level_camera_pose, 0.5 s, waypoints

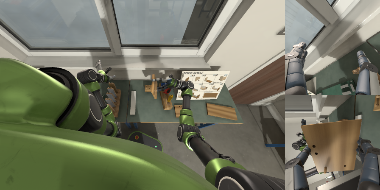R 102 613 415, -94 33 10, 33 94 0, 113, tips 0 -64 146, 12 66 147, -12 66 147. L -272 548 508, -10 42 90, 63 73 -27, 126, tips 0 75 145, 12 -74 147, -12 -74 147. Base. Camera 893, 0 88 47, 100 0 0
R526653354406533510533594500113t500500500i500500500m500500500 L432637377490542590563573473126t500500500i500500500m500500500 B500500500

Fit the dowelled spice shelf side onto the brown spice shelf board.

R535627357404475514476597504098t500546498i500460501m500461501 L476639378533561572594485470126
